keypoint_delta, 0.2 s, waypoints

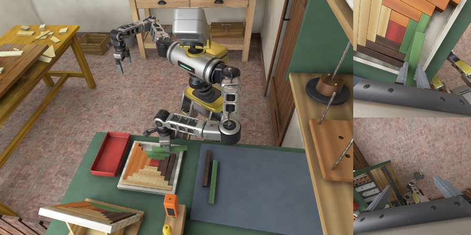R -393 874 1299, 0 100 0, 27 0 96, 110. L -124 976 734, 1 100 1, 1 -1 100, 21. Base. Camera 1049, -6 72 69, 100 8 0

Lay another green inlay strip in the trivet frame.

R500500500500500500500500500 L462504521502500488494499507
